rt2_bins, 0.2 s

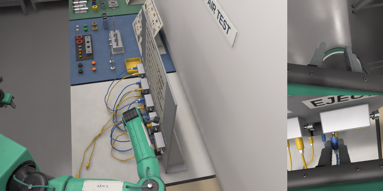R 560 -439 193, 24 -28 -93, -77 -64 0, 14. L 395 346 163, 25 9 -96, 34 -94 0, 40. Base. Camera -95 -759 1355, 58 31 -76, 47 -88 0

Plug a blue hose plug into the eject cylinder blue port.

0 130 127 129 128 128 128 254 128 128 128 128 128 128 163 128 128 128
